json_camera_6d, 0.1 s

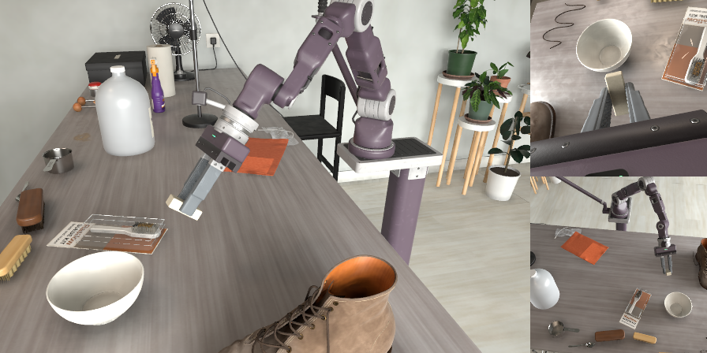R -141 49 718, -53 84 2, -45 -30 84, 23. Camera 510, 0 -90 -44
{"arm": {"position": [-0.141, 0.049, 0.718], "rotation": [-0.717, -0.443, -0.538, -0.447, -0.300, 0.843], "gripper": 0.023}}

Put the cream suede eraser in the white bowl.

{"arm": {"position": [-0.182, 0.060, 0.693], "rotation": [-0.589, -0.505, -0.631, -0.563, -0.304, 0.769], "gripper": 0.013}}
